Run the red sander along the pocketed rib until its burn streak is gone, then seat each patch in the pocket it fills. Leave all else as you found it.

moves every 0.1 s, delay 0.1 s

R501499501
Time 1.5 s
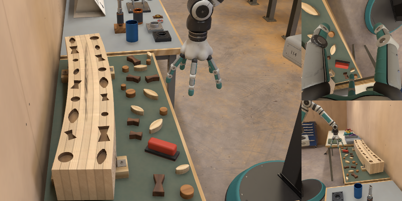C534 R538660523500600500540500408158t500410647i585472647m553573647r447573647l415472647e611527530

Ri502499499l498499499
Ri510497495l490497495
Ri519494489l481494489
Ri518494489l482494489
Ri516495489l484495489
Ri512496491l488496491
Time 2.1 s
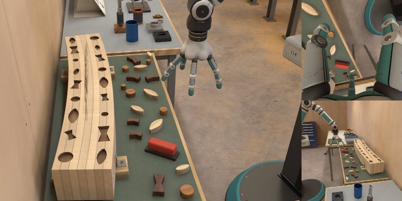C534 R538660523500600500540500408158t500410647i605466635m553573647r447573647l395466635e611527530

hold
hold
R501499499
R505500495t500504500m498497500r502497500
R510500488t500507500m496494500r504494500
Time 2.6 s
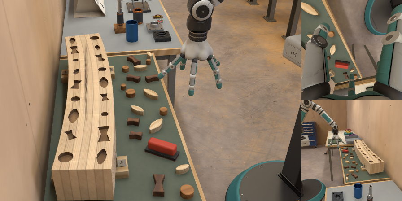C534 R538660522500600500540500408158t500411647i613463629m552572647r448572647l387463629e612527530

R519500477500503500500t500510500m494492500r506492500
R526499467500506500500t500510500m494492500r506492500
R531499460500507500500t500509500m494492500r506492500
R534499457499509500500t500507500m494491500r506491500
R535500456499510500500t500505500m494491500r506491500
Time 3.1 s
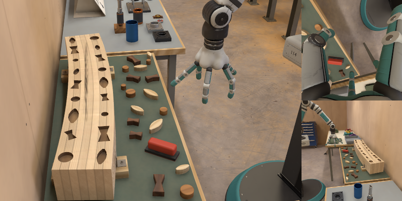C534 R552660504500600500530500405131t500426647i613463629m543559647r457559647l387463629e620524524

R535501456499510500500t500505500m494491500r506491500
R534503456499509500500t500506500m493491500r507491500
R534504456499509500500t500507500m493491500r507491500
R534506457499510499500t500508500m493491500r507491500
R534508457499510499500t500508500m493491500r507491500
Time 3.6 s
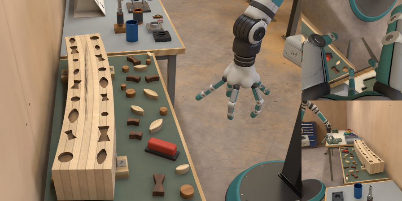C534 R570662480499600501512501401103t500436647i613463629m533546647r467546647l387463629e627522517

R534510457499510499500t500508500m493491500r507491500
R533512457499509500500t500508500m493491500r507491500
R533513457499509500500t500509500m493490500r507490500
R533513458499509499500t500510500m493490500r507490500
R531512460499509499500t500510500m497495500r503495500
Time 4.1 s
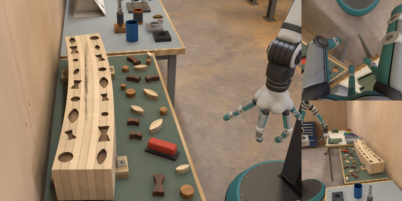C534 R588669457500600501494501400071t500449647i613463629m523532647r477532647l387463629e628525504

R528511464499507500500t500511500m497495500r503495500
R521508474t500511500
R513504484499501499500
R506501493t500506499
Rt500503499m498498499r502498499
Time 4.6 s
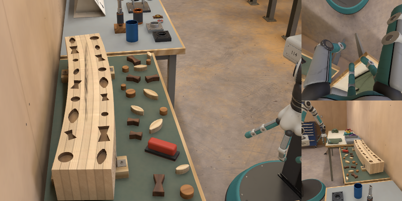C534 R598673444500600501488501401054t500463647i613463629m520528647r480528647l387463629e630528496

Rt500505498i498501501m497496498r503496498l502501501
Rt500502500i500501500m500500499r500500499l500501500
Rt500502499i500501500m499498499r501498499l500501500
Rt500504499i496501503m498497499r502497499l504501503
Rt500505498i494501505m496495498r504495498l506501505
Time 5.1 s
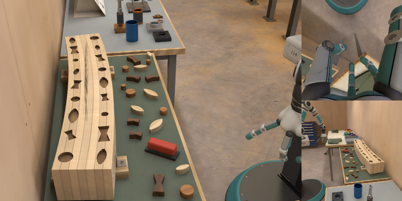C534 R598673444500600500488500401047t500468645i611464630m518525645r482525645l389464630e630528496

R500499502i494501505l506501505
Rt500497502i504499497m503504502r497504502l496499497
Ri506498495l494498495
hold
hold
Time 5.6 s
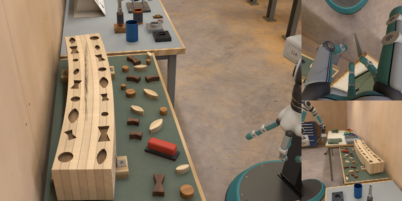C534 R598673444500600500488500401049t500467646i612463630m519526647r481526647l388464630e630528496

B502499499
B508495495
B518490489
B527485484
R497500501500500500500 B535481479
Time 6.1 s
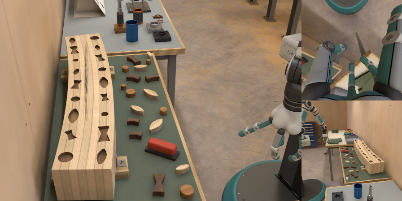C534 R588672447500600500485500401051t500467647i613463629m520527647r480527647l387463629e621528498

B541476474
B546473471
B550471469
R500499501 B551470468
B551470468
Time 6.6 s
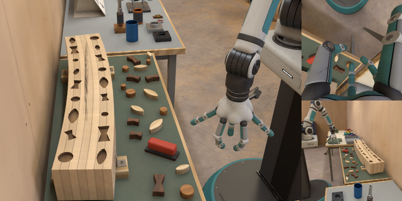C534 R549673460500600500474500403051t500467647i613463629m520527647r480527647l387463629e588528508

B549472470
B546474472
B541477475
B534481478
B526485483
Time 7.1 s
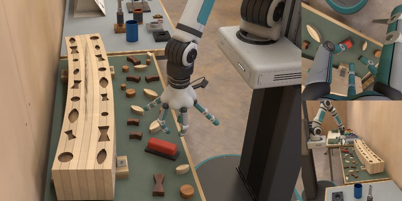C534 R515673476500600500465500406051t500467647i613463629m520527647r480527647l387463629e559528519

B517490489
B508496495
hold
hold
hold
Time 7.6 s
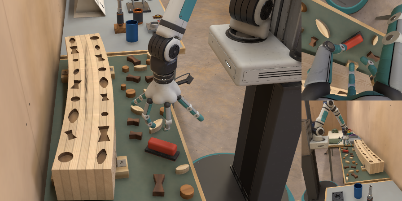C534 R510672479500600500463500407051t500467647i613463629m520527647r480527647l387463629e554528522

hold
hold
hold
hold
R501498501
R501498500
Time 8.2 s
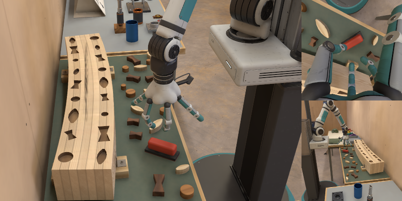C534 R509672479500600500463500407051t500467647i613463629m520527647r480527647l387463629e553528522

R502507500500501500500
R502518500500502500500
R502522500500503500500
R501521500
R501523500500502500500
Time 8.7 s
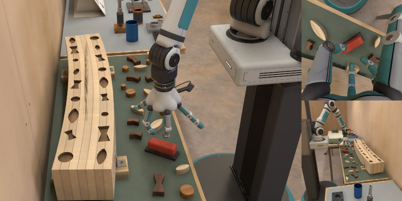C534 R510681479500600501460501408051t500467647i613463629m520527647r480527647l387463629e549532517

R501525501499503500500
R501521501
R501513501
R501505501500500501500
hold
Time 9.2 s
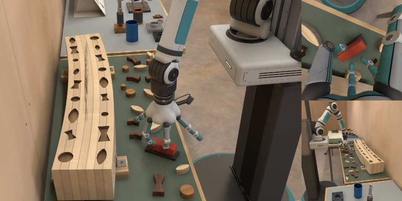C534 R510690478500600500457500409051t500467647i613463629m520527647r480527647l387463629e544538512

R501499501
hold
R501501501t500502500m499498500r501498500
R500508501500501500500t500505500m497496500r503496500
R500515500500502500500t500505500
R500515500t500505500m496496500r504496500
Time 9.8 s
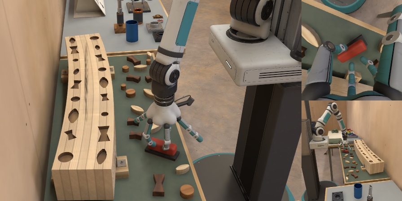C534 R510693478500600500456500410045t500470647i613463629m518525647r482525647l387463629e542540510

R501510501t500505500m496496500r504496500
Rt500505500m497495500r503495500
Rt500505500m497495500r503495500
Rt500499500m498497500r500499500
Rt500510495i499501501m495492495r505492495l501501501
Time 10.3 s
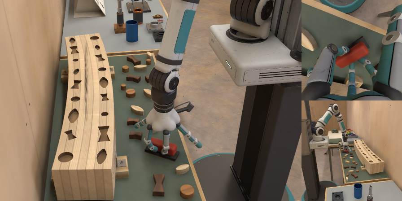C534 R510697478500600500456500410034t500475648i613463629m514520648r485520648l387463629e541542509

Rt500519489i496501504m490486490r510485490l504501504
Rt500527484i494502506m487481487r514481487l506502506
Ri494502505m488483488r512483488l506502505
Rt500525485i493502505m489483489r511483489l507502505
Ri494502505m490482489l506502505
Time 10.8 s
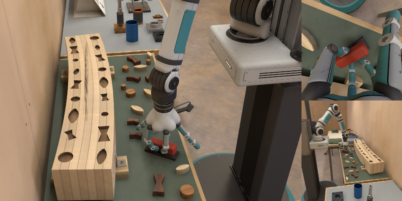C534 R510697478500600500456500410029t500477646i604466637m512519646r488519646l396466637e541542509

R501498501i497501502r510482489l503501502
R500492501
R499484500500501500500
R494471499500506500500i497501502l503501502
R487460497500512500500
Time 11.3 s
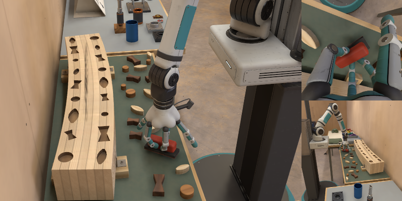C534 R508690478500600500453500412029t500477646i600468640m512519646r488519646l400468640e544538512

R480454494500516500500i496501503l504501503
R475453493500519500500
R470455491500520500500i499500500m491481489r509482489l501500500
R466457490500520500500i503499498l497499498
R463461489500520500500
